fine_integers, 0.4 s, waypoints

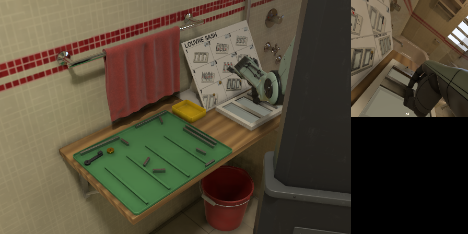R 702 83 19, 11 -6 -99, 69 -71 12, 0, tips 22 46 128, 25 68 130, 8 54 76, -13 52 67. Base. Camera -695 205 832, 82 15 -55, 18 -98 0
70163,8325,1903,28146,11482,1228,0,2244,4576,12787,2489,6807,13048,821,5368,7577,-1346,5161,6721,0,0,0

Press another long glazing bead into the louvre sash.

70059,8275,2975,28139,11483,1214,0,2419,4911,12681,2581,6232,12753,824,5287,7644,-1341,5076,6778,-5,-2,1
